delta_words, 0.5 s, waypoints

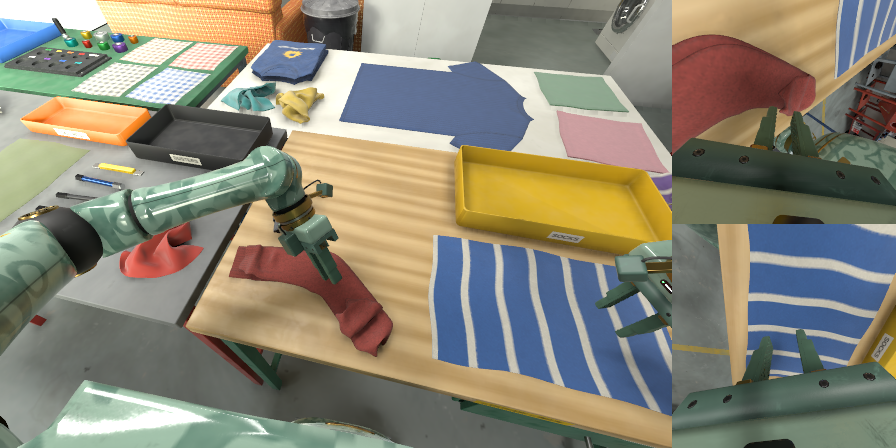R 421 424 156, 0 100 0, -14 0 99, 33. L -11 478 255, 43 80 -43, 56 -60 -56, 20. Base. Head 10 52. Camera 1405, 0 79 62, 100 0 0

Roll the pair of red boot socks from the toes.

R right 0 tipaway 0 L right 14 up 8 near 12 tipaway 14 tipleft 13 B500500500
